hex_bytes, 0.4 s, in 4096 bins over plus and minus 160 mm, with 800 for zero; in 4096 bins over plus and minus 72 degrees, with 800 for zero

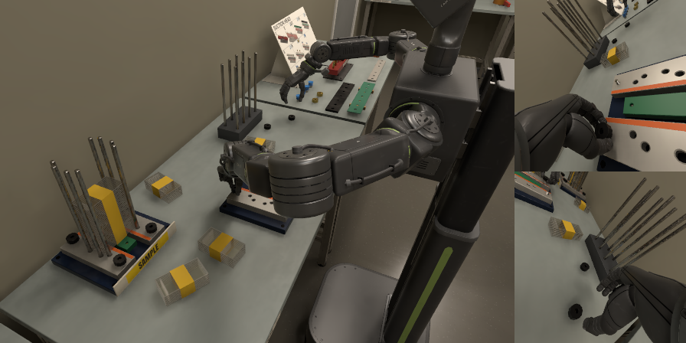R 145 603 1247, 0 100 0, -97 0 -25, 45, tips 13 11 105, 17 69 105, 3 69 105, -11 69 102, -23 71 91. L -55 635 748, 0 100 -2, 32 -2 -95, 20, tips 12 -22 104, 19 -55 105, 4 -55 104, -8 -36 47, -18 -35 43. Base. Camera 691, 0 61 79, 100 -1 0

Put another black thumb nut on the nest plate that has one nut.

8008008008008008006F88008008008008008008008008008008008008008008007FF7FC7F8802801C51EE7800800800800800800800800800800800800800800800800800800
